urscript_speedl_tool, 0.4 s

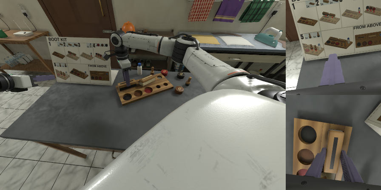R -105 419 481, 3 100 -6, -41 6 91, 40. L -499 325 415, 8 54 84, 100 0 -10, 0. Base. Head -40 49. Camera 1278, 0 75 66, 100 0 0

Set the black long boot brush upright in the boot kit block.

speedl(in_tool([0.001, -0.005, -0.005, -0.14, 0.01, 0.01]), a=5) # right
rq_move(196) # right
speedl(in_tool([0.000, 0.000, 0.000, 0.00, 0.00, 0.00]), a=5) # left
rq_move(255) # left
set_base([0.000, 0.000, 0.000])
set_head([0.00, 0.00])
